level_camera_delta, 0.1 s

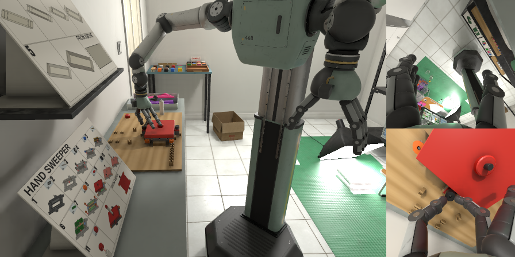R -256 514 1215, 0 100 0, 76 0 -65, 13, tips 0 -16 145, 23 103 129, 0 15 146, -23 103 129. L 296 242 515, 0 100 0, -72 0 69, 126, tips 0 76 145, 23 -74 147, 0 -74 147, -23 -74 147. Base. Camera 1400, 0 41 91, 100 0 0

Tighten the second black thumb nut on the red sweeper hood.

R499508500500506500500t500500500i500500500m500501500r500500500 L500500500500500500500 B500500500
